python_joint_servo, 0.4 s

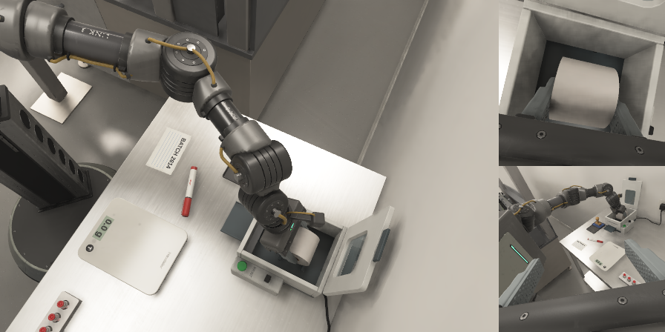R joints 87 38 -37 116 -62 36 -80, 408 -67 544, -19 92 -35, 98 19 -4, 110. L joints 56 67 -58 60 -58 -25 -64, 548 731 79, 33 33 -88, 71 -71 0, 62. Torso joints 861. Camera 696 551 947, -39 15 -91, 32 95 2
right.servo_j([1.523, 0.661, -0.641, 2.021, -1.079, 0.632, -1.398])
right.gripper.move(0.110)
left.servo_j([0.975, 1.170, -1.007, 1.050, -1.020, -0.442, -1.120])
left.gripper.move(0.062)
torso.move(0.861)

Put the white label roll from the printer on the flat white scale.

right.servo_j([1.522, 0.661, -0.641, 2.022, -1.078, 0.632, -1.397])
left.servo_j([1.051, 1.271, -0.948, 1.298, -1.241, -0.475, -0.987])
left.gripper.move(0.052)
